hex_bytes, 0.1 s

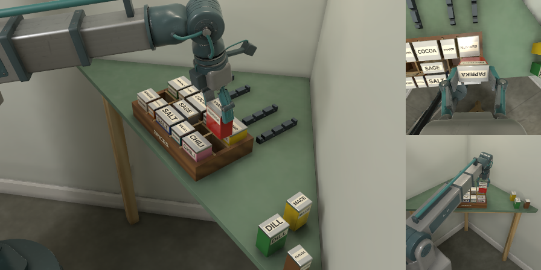R 37 552 713, 15 98 9, 55 0 -84, 59. Camera 711, 0 66 75, 100 0 0

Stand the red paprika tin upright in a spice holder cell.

7EA7E484B8008008007B5
